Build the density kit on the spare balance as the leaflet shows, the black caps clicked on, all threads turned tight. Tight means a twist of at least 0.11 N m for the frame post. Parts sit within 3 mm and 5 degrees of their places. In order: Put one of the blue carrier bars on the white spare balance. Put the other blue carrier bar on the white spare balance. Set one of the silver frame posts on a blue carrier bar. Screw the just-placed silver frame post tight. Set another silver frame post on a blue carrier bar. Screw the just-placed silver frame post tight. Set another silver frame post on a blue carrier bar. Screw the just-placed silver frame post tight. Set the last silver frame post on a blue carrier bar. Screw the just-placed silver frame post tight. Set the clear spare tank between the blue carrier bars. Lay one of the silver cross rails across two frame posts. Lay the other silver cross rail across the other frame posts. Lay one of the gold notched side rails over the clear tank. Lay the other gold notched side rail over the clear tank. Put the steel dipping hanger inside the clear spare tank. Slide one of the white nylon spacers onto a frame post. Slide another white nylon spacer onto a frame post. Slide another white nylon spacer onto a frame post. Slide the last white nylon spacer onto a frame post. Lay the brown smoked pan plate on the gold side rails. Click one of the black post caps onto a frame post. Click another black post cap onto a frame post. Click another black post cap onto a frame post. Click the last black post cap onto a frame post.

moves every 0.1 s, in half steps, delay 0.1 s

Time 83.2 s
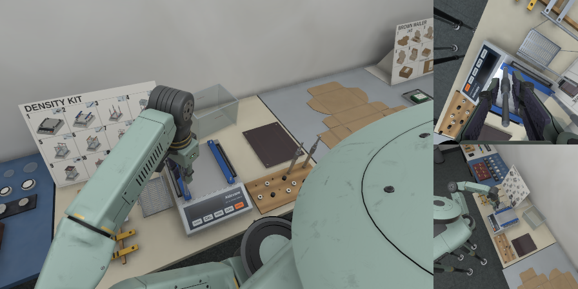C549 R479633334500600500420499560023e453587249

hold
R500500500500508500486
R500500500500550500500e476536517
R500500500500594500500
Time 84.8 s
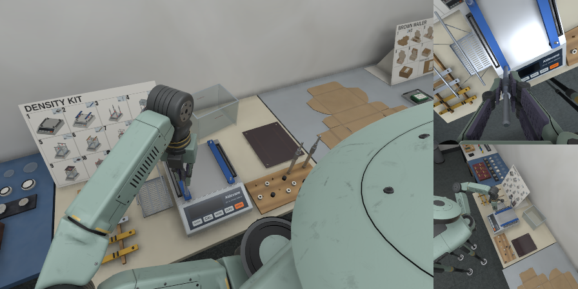C549 R479633334500600499598500482014e446598254

R502500504501618498500e500500500
R502500504500618500500e502496501
R503500503500616500500e501496498
R503500503501618498500e501498498
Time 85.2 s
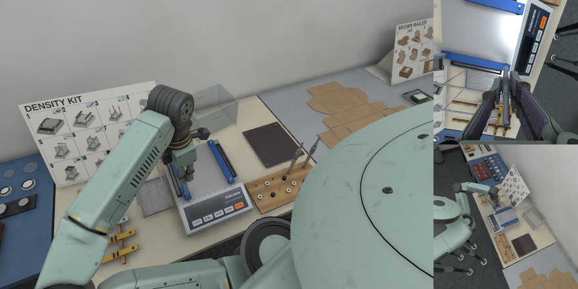C549 R478633334499600500538500408014e446598254

R503500503501618498500e500500500
R503500503501616498500e499504502
R503500503500616500500e497504503
R504500501500618500500e499502502
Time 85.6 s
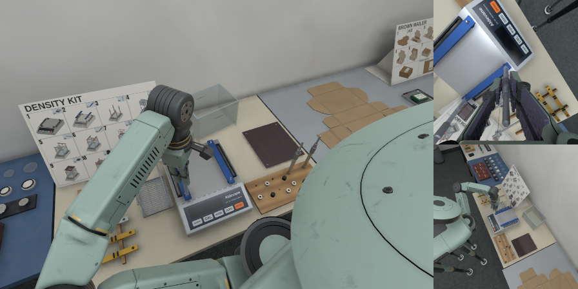C549 R479633334499600500452500412014e446599254

R503500500498618499500e500498500
R503500500498616499500e501496498
R503500500500618500500e491518511
R503500500500602500510e494512508
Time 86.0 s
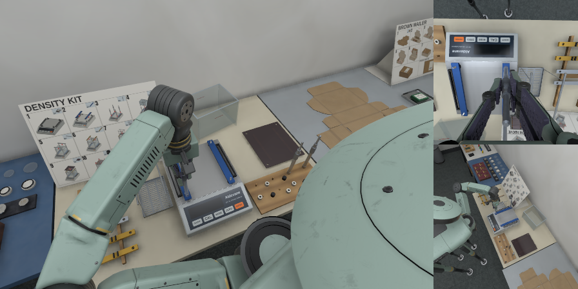C549 R479633334500600500405500470014e446599254

R500500500500522500509e514474486
R500500500500430500500
R500500500500390500500
R500500500500384500500e528456479
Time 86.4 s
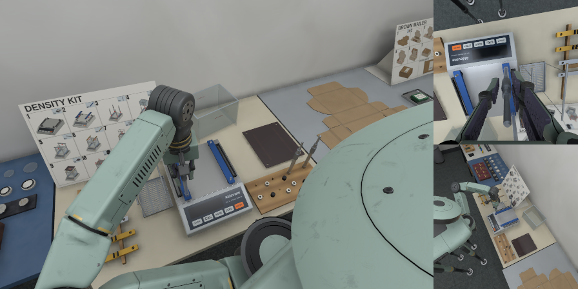C549 R479633334499600500406499465023e449595252

R500500500501382498500e513482490
R500500500501382498500e501500498
R500500500500384500500e494508501
R500500500500382500500e496506505
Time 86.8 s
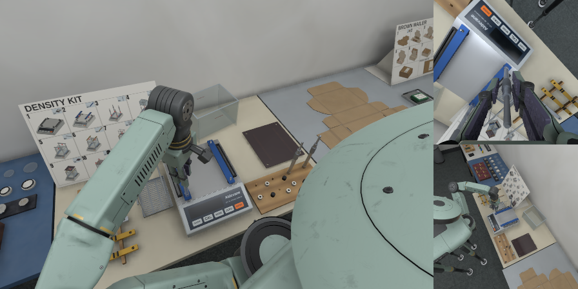C549 R479633334500600500468500405023e452589250

R500500500500382500500e497504503
R500500500500382500500e500500500
R500500500500382500500e501498498
R500500500500384500500e503496497
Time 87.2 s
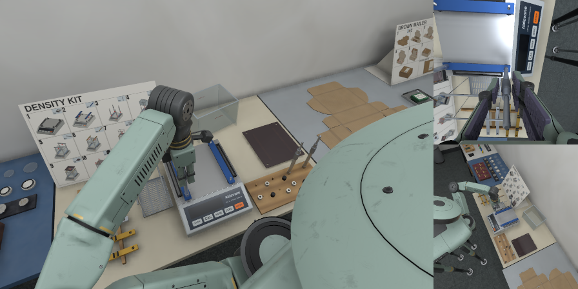C549 R479633334500600500562500421023e452589250

R500500500500382500500e504496498
R500500500500384500500e503496497
R500500500500382500500e497502500
R500500500500384500500e496506502
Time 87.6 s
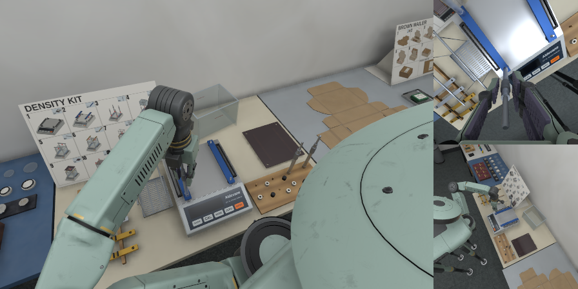C549 R479633334500600500600500497023e452589250

R500500500500382500500e499504502
R500500500500382500500e500502500
R500500500500384500500e500500500
R500500500500384500500e500500500
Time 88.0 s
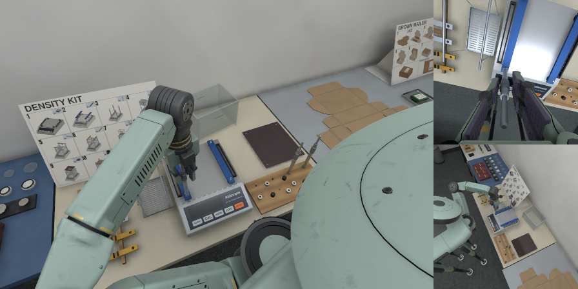C549 R479633334500600500573500569023e452589250

R500500500500384500500e500498500
R500500500500384500500e503496500
R500500500500382500500e504494498
R500500500500382500500e497504503
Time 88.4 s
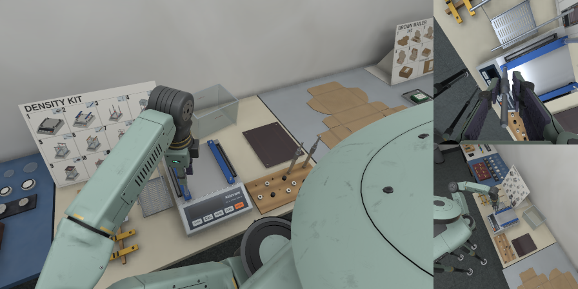C549 R479633334500600500482500598023e452589249

R500500500500384500500e496506502
R500500500500392500500e499502502
R500500500500430500500e500500500
hold
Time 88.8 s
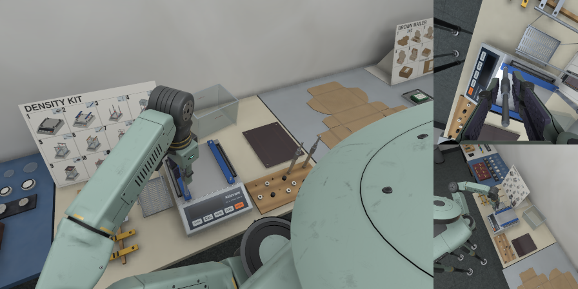C549 R479633334500600500422500563023e452589250

hold
hold
R500500500500548500485
R500500500500598500500
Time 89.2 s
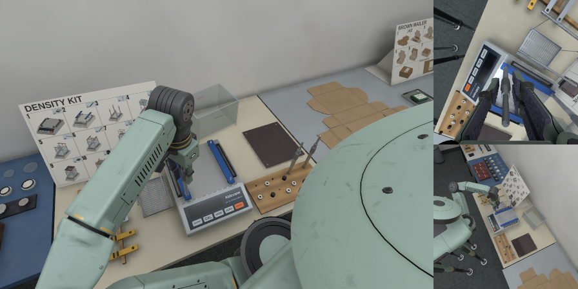C549 R479633334500600500429500571023e450592251

R500500500500616500500e473546524
R500500500500616500500e487522513
R499500502500616500500e495508506
R497500503500614500500e497502503
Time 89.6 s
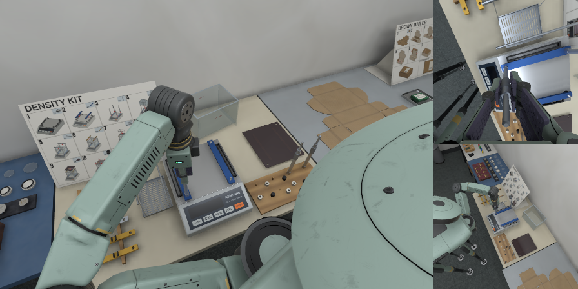C549 R479633334500600500509500600014e446599254

R497500503502618501494e499502502
R497500503502616501500e499502502
R499500504502618501500e502498501
R499500504502618501500e503496500
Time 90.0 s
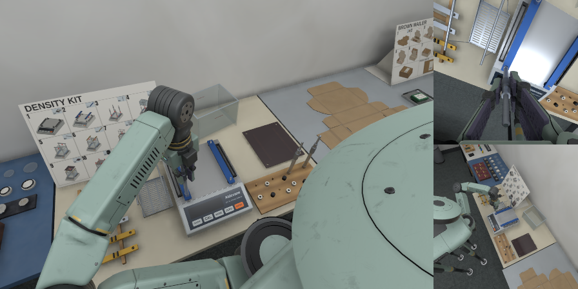C549 R479633334500600499583500556014e446599254

R499500504501618498500e501498498
R501500506501616498500e501496498
R501500506503618500500e500500500
R502500504503618500500e499504502
